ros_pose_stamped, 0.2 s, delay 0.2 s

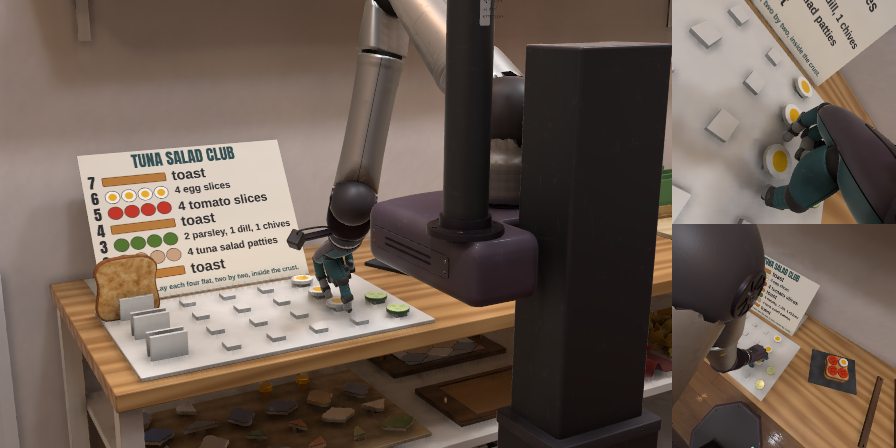R 461 58 27, 0 -21 -98, 100 1 0, 38, tips 15 10 124, 15 83 125, 7 43 74, -10 40 66, -22 39 59. Base. Camera -831 708 529, 87 -44 -24, -45 -89 -1
pose: {position: {x: 0.4609, y: 0.0582, z: 0.0265}, orientation: {x: 0.699, y: 0.707, z: -0.073, w: 0.075}}
gripper: {position: 0.0383}
thumb: {thumb_x: 0.0152, thumb_y: 0.0100, thumb_z: 0.1242}
index: {index_x: 0.0149, index_y: 0.0834, index_z: 0.1251}
middle: {middle_x: 0.0066, middle_y: 0.0431, middle_z: 0.0743}
ring: {ring_x: -0.0098, ring_y: 0.0400, ring_z: 0.0657}
little: {little_x: -0.0216, little_y: 0.0395, little_z: 0.0591}
base: {forward: 0.0000, left: 0.0000, turn_left: 0.000}

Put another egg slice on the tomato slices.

pose: {position: {x: 0.4610, y: 0.0575, z: 0.0264}, orientation: {x: 0.699, y: 0.707, z: -0.074, w: 0.075}}
gripper: {position: 0.0203}
thumb: {thumb_x: 0.0152, thumb_y: 0.0220, thumb_z: 0.1242}
index: {index_x: 0.0149, index_y: 0.0704, index_z: 0.1251}
middle: {middle_x: 0.0066, middle_y: 0.0432, middle_z: 0.0736}
ring: {ring_x: -0.0099, ring_y: 0.0401, ring_z: 0.0658}
little: {little_x: -0.0214, little_y: 0.0395, little_z: 0.0592}
base: {forward: -0.0001, left: 0.0001, turn_left: 0.000}
